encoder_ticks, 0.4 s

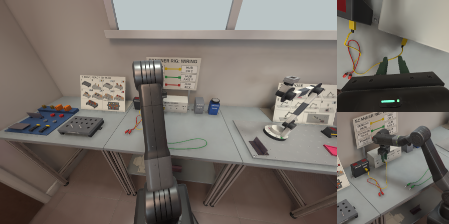R joints -5 43 59 0 76 -5, 669 -12 108, 2 0 -100, 17 -98 0, 29. Torso joints 392. Base. Head -6 36. Camera -81 -8 589, 80 -8 -59, -10 -100 0
1991,2542,2719,2047,2918,1992,29,392,0,0,2048,1984,2459

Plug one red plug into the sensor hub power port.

1936,2474,2806,2061,2889,1649,26,392,0,0,2048,1984,2459
